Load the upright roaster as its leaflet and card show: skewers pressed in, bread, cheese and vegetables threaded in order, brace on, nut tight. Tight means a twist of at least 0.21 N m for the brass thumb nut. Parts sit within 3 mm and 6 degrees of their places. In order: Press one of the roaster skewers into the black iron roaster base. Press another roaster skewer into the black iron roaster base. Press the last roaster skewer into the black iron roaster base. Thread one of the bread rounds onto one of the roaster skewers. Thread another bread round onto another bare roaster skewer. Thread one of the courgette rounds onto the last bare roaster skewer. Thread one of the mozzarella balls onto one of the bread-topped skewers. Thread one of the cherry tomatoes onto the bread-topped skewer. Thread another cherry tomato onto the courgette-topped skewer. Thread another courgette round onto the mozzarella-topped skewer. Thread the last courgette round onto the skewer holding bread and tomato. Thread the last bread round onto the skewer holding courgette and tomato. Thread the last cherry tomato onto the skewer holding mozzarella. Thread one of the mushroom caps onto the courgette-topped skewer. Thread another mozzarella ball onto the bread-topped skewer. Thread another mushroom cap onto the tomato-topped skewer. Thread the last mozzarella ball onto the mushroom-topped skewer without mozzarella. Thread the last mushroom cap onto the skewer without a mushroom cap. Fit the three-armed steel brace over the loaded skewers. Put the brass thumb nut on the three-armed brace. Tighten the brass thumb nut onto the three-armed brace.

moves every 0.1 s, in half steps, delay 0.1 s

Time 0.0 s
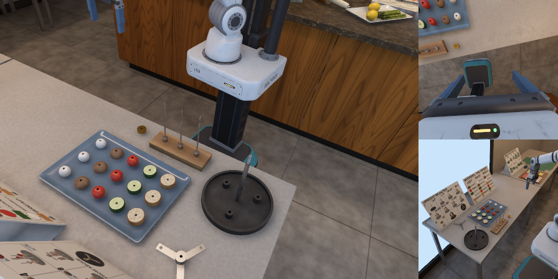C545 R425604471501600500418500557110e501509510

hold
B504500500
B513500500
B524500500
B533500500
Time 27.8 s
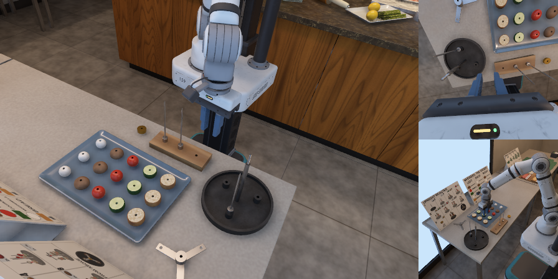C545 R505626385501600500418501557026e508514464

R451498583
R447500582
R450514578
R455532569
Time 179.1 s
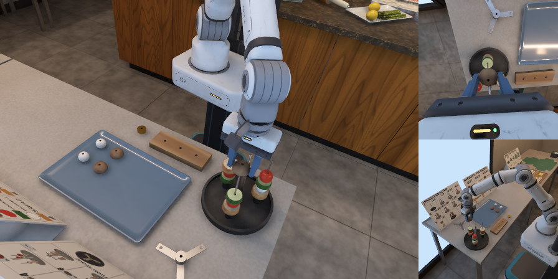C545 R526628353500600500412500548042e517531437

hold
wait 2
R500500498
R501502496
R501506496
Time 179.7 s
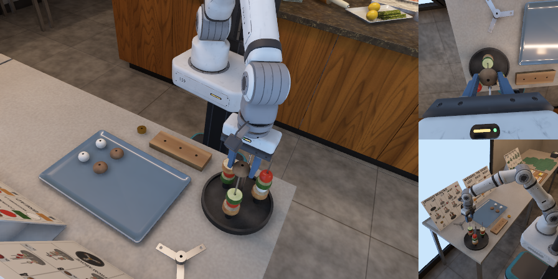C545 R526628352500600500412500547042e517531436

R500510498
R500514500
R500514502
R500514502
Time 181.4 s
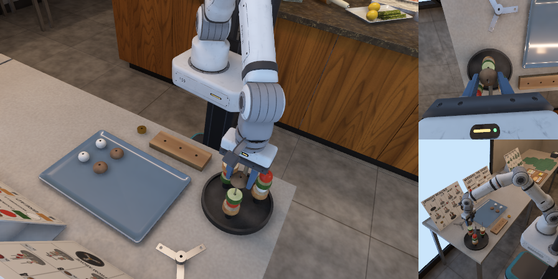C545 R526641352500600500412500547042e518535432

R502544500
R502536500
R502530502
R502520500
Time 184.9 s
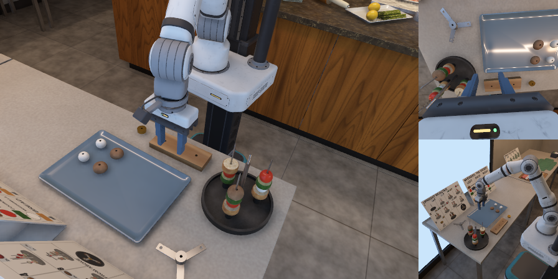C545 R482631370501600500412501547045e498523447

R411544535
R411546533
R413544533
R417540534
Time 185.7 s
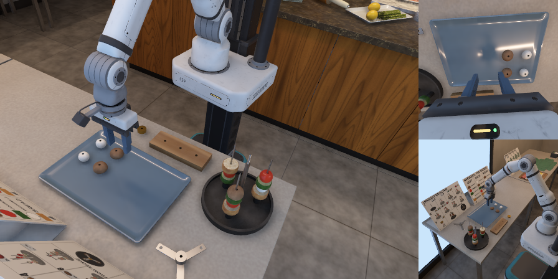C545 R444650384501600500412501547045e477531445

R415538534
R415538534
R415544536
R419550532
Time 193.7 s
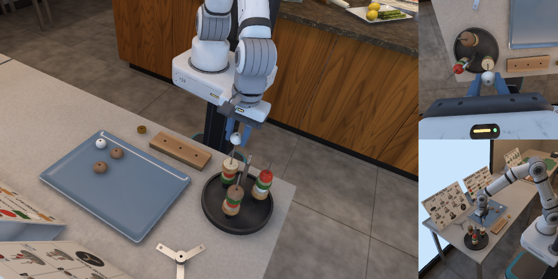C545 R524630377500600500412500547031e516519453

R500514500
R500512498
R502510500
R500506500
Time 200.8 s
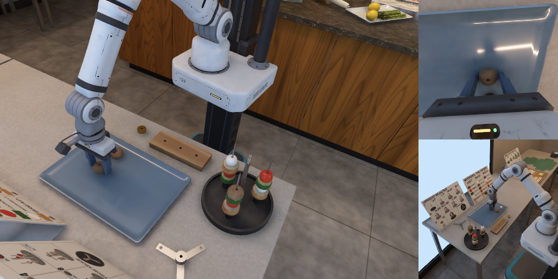C545 R430677387500600500412500547050e464547436

R500500500500500500496
hold
R500498500500500500496
hold
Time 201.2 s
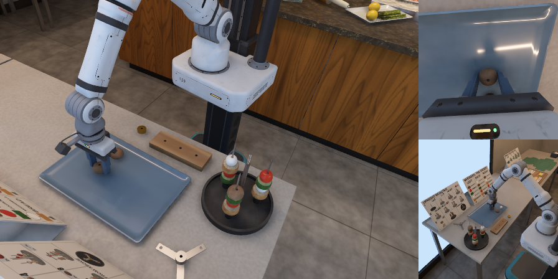C545 R430677387500600500412500548043e464547436

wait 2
R500492502
R500482502
R500468500
R502456500
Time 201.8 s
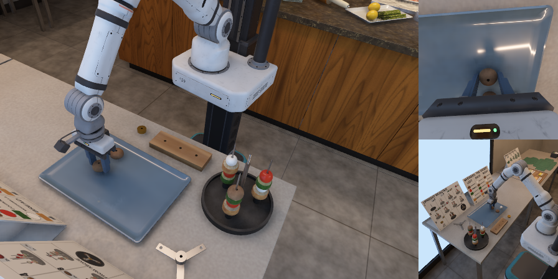C545 R430674387500600500412500548043e465545437

R508442499
R520432499
R543430493
R566434488
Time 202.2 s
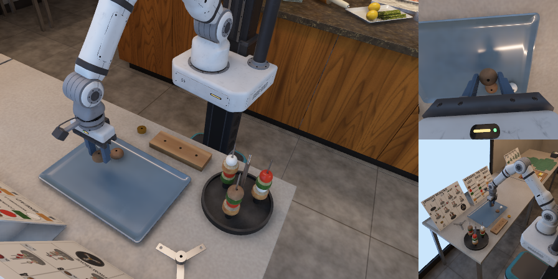C545 R433663387500600500412500548043e468539440

R581444484
R585450483
R587452481
R588448477
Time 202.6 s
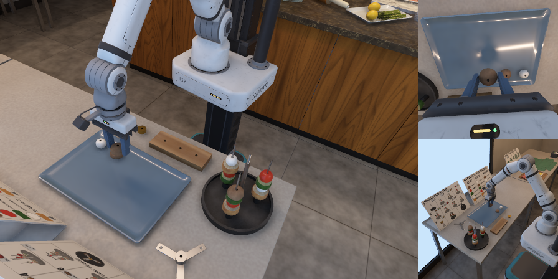C545 R451650383500600500412500548043e482529445

R589448479
R589450481
R587452485
R587452485
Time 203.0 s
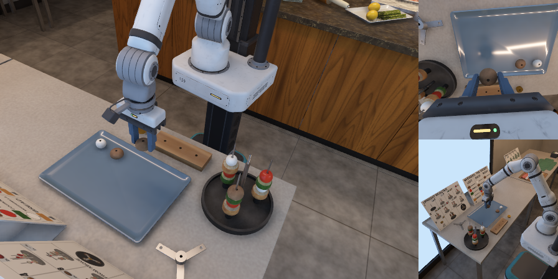C545 R470639379500600500412500548043e493523449

R588454487
R590454489
R590452487
R589450483
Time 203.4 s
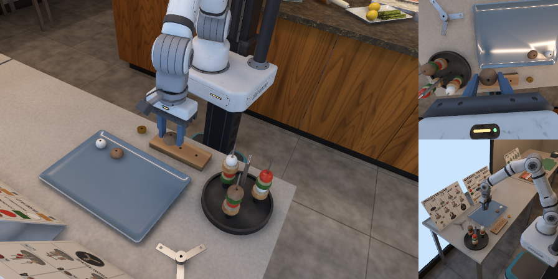C545 R486631377500600500412500548043e499520452

R591458481
R593470480
R597484480
R599496480
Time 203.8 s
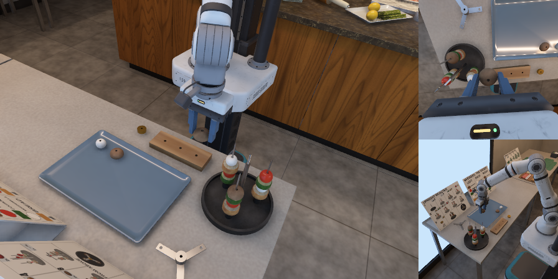C545 R507623373500600500412500548043e509518454

R599504482
R597506480
R599506480
R599502482
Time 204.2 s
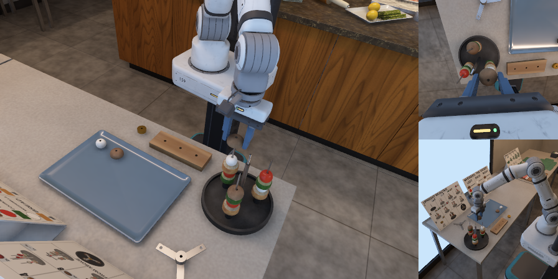C545 R525624370500600500412500548043e515520451

R591500485
R578500486
R560510487
R543518491
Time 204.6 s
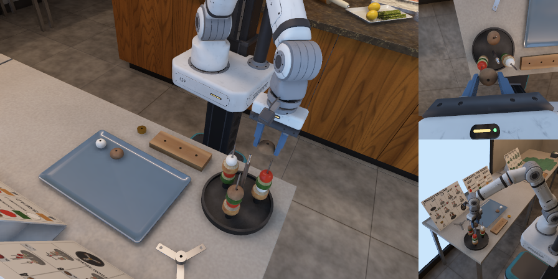C545 R543624367500600500412500548043e523523448

R523520497
R508518499
R500512500
hold
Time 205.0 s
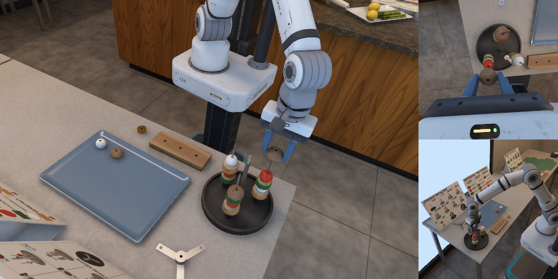C545 R548628366500600500412500548043e526526445

R500500500
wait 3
R498498500
R498500498
hold
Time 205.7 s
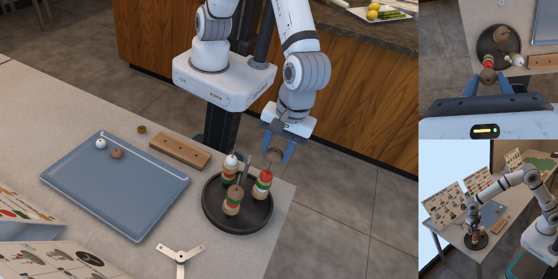C545 R547628366500600500412500548043e526526445

hold
hold
R500500500
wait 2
R500502500
R498504500
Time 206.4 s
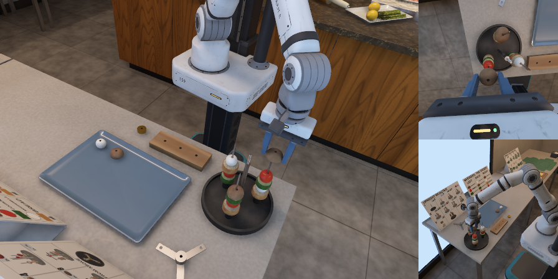C545 R547629366500600500412500548043e526526444

R498508500
R498510500
R500512500
R500514500
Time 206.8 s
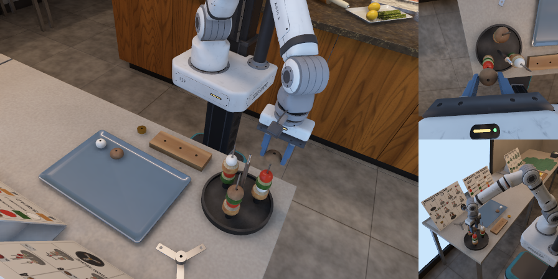C545 R547630366500600500412500548043e526526444

R500512500
R500506500
R500502500
hold
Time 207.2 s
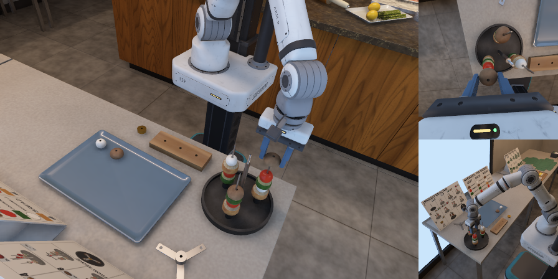C545 R547633365500600500412500548043e526527443

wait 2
R500502500
R500506498
R500512498
R498516498
R498522498
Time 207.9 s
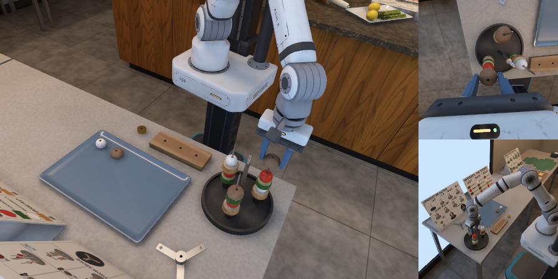C545 R547634365500600500412500548043e526528442

R500528498
R500530498
R500530498
R498524498
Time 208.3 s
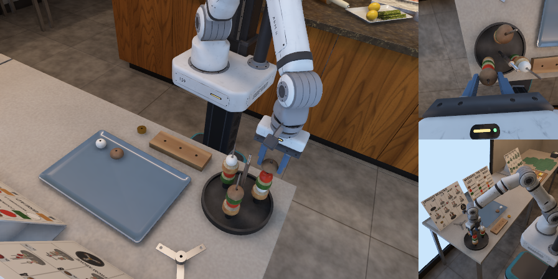C545 R547639365500600500412500548043e527530440

R498520498
R498514500
R498510500
hold
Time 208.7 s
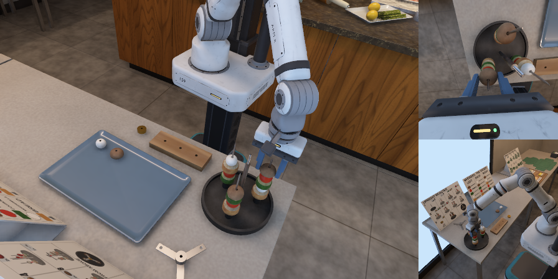C545 R547643365501600500412500548043e527531438

hold
hold
R498500498500500500514
R498500498500500500512
hold
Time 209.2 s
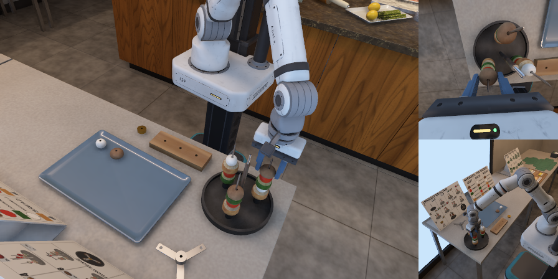C545 R547644365501600500412501548045e527531438

R500500500
hold
hold
hold
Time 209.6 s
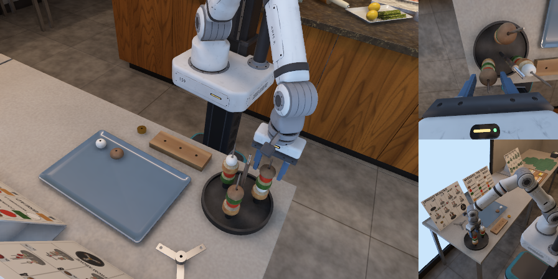C545 R547644365501600500412501548055e527531438

hold
R500492500
R500482502
R502468502
R504456502
R504440501
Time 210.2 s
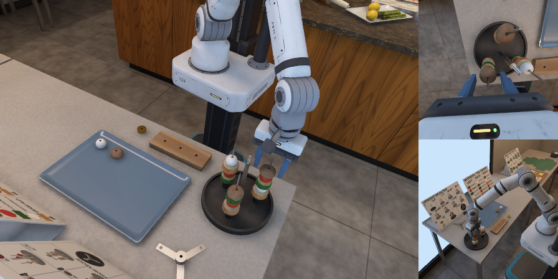C545 R547640365501600500412501548055e527530440

R498430502
R472432511
R445446521500500500496
R420470530
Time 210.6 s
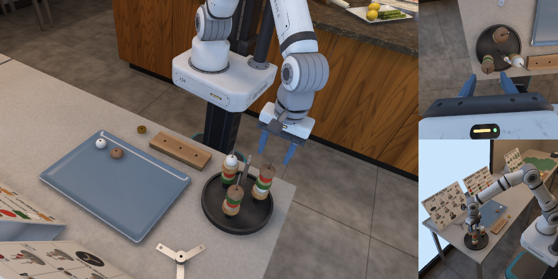C545 R545627366501600500412501548055e525525446

R405490532
R401502534502500500496
R401504534
R403506536
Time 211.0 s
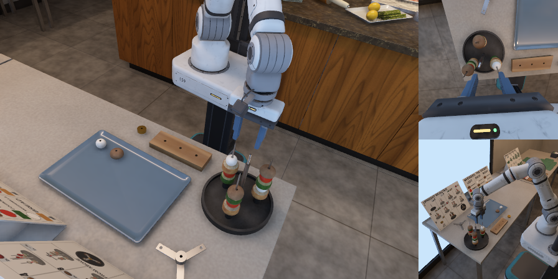C545 R527624372501600500412501548047e516519453

R404508538
R409512537
R411516535
R409526535500500502503
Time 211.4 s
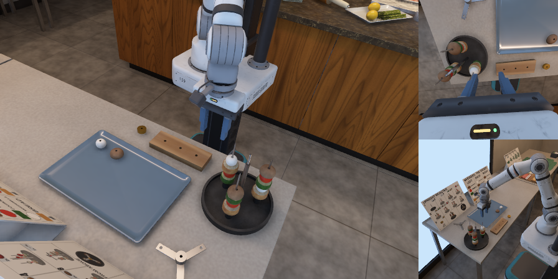C545 R507626380501600500412501548047e509517458

R407534535
R407540535
R409544533
R411546535500500500496
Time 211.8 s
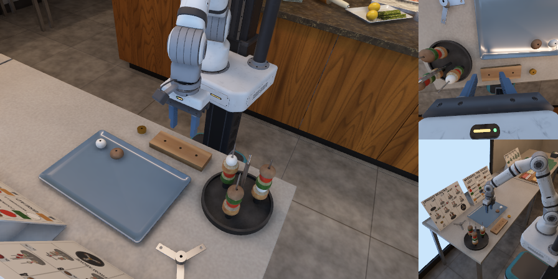C545 R488632387501600500412501548050e502516459

R411546535
R411544535
R413544533
R415542532
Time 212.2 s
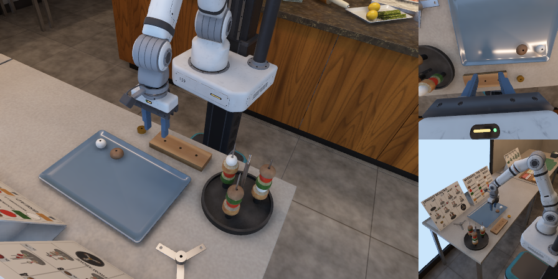C545 R467643394502600500412501548046e490520456

R415542532
R415540532
R417540536500500502503
R415542536
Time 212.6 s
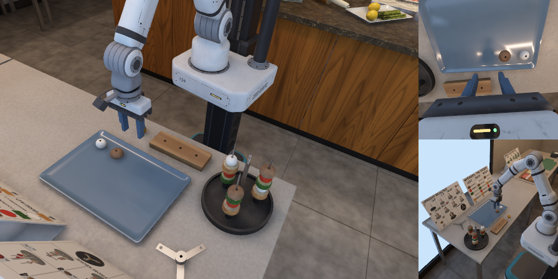C545 R452651400502600500412501548046e482523454

R411542535
R413546535
R419548534502500502496
R440554527
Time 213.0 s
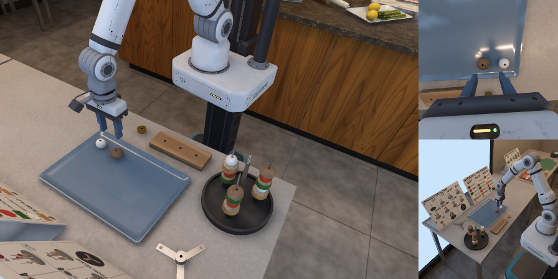C545 R434660407501600500412501548049e470529452

R462558517
R483558508
R496550501
R500536498
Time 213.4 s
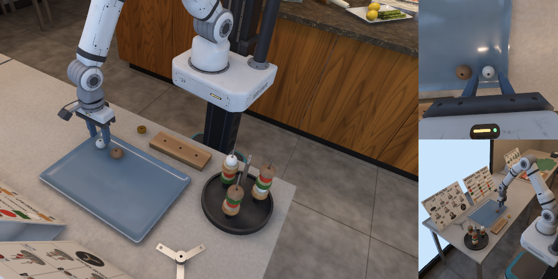C545 R425673411501600501412500548045e460538448

R500524498
hold
R500504500
hold
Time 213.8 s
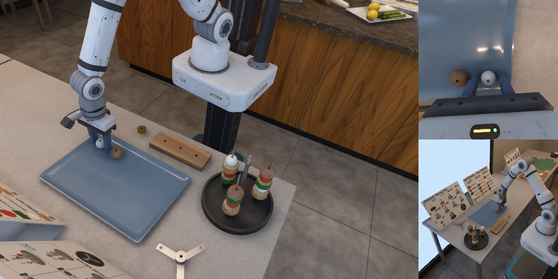C545 R425677411500600501412500548045e459540447

hold
hold
R500498500500500500496
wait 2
R500500500500500500496
hold
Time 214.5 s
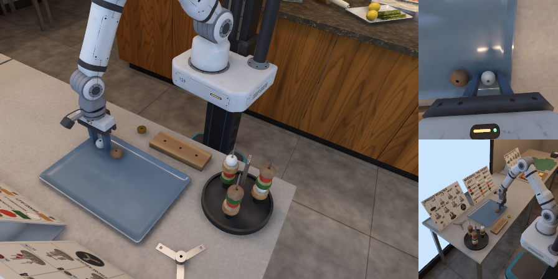C545 R425677410500600501412500548037e459540447

R500500500500500500496
hold
R502500500500500500496
hold
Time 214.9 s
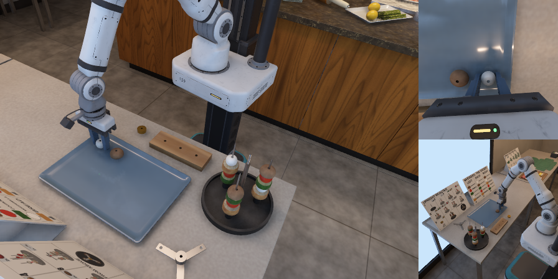C545 R425677410500600501412500548030e459540447

R500500500500500500496
hold
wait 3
R500490500
R500480500
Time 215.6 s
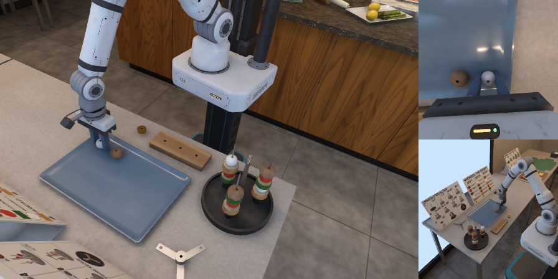C545 R425677410500600501412500548030e459540447

R500468500
R502458502
R508444497
R521434493
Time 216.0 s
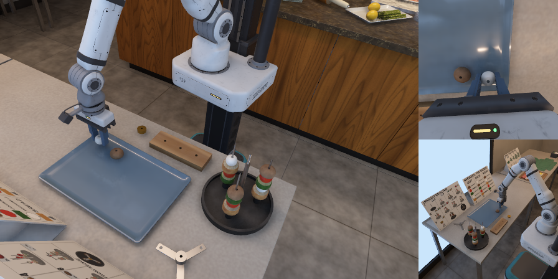C545 R425671410500600501412500548030e461536449

R543434479
R563438466
R576448457
R580452454
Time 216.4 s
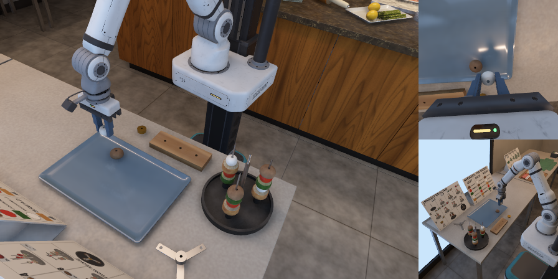C545 R435657405500600501412499548030e474527453

R581456452
R579454448
R579456446
R579456446
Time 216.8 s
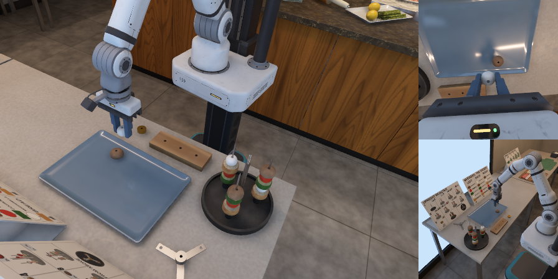C545 R451647395500600501412499548030e484523453

R583456450
R582456454
R583452452
R583452452
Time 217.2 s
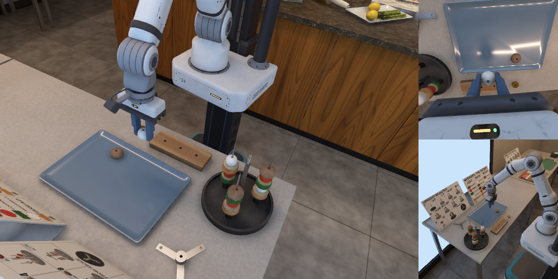C545 R466639386500600501412499548030e492521453

R581452452
R580454454
R583456452
R587462453
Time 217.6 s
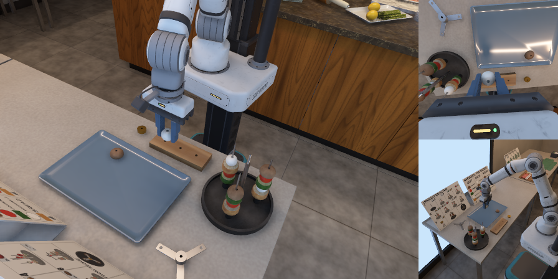C545 R485628376500600501412499548030e501520452

R587476451
R587488451
R587498447
R587504447
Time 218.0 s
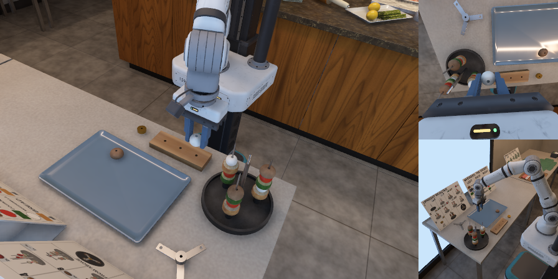C545 R504624366500600501412499548030e508523446

R583506450
R576506455
R561504463498500498500
R548508472
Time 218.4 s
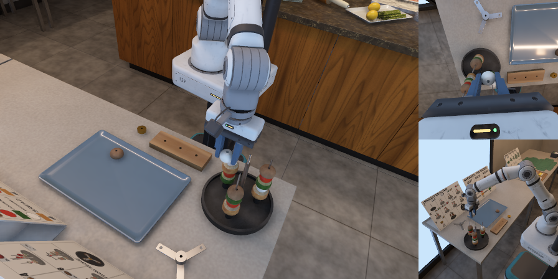C545 R520625356500600501412499548030e515529439

R529512481
R513518490
hold
hold
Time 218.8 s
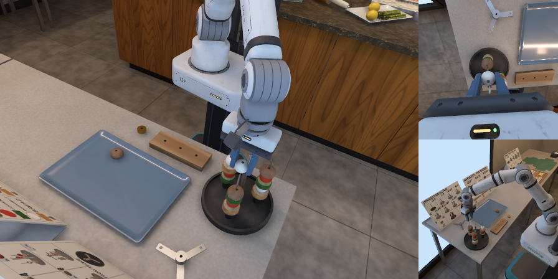C545 R526628352501600501412500548030e517531436

hold
hold
R500500500
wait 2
R502502500
R504504501
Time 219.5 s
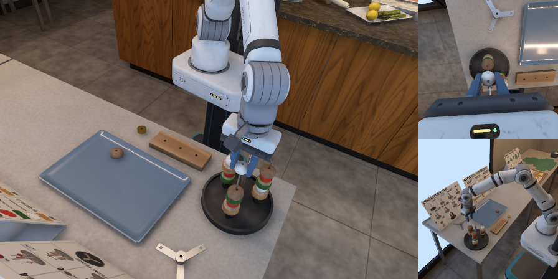C545 R526628352501600500412501548030e517531436

R504508502
R502510502
R502512500
R502512500
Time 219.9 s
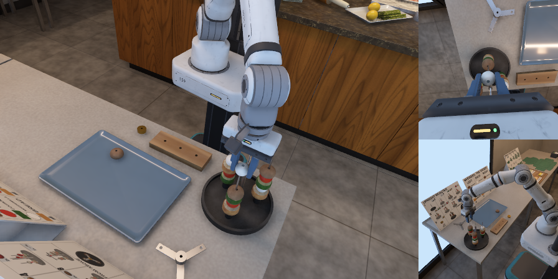C545 R526630353501600500412500548030e517531436

R500512500
R500510502
R500510502
hold
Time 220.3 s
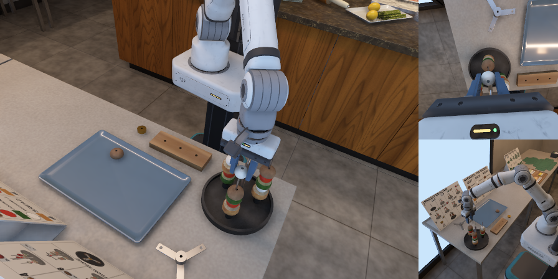C545 R526632353501600500412500548030e517532435

R500504500
hold
hold
hold
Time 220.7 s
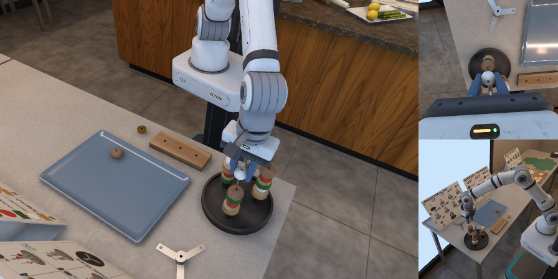C545 R526633353501600500412501548030e517532435

R502502502
R502504502
R502510502
R502518502
R502526502
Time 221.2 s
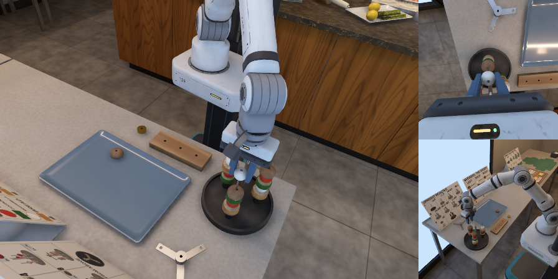C545 R526635353501600500412501548030e517533434

R504530502
R504532502
R504532501
R504530501
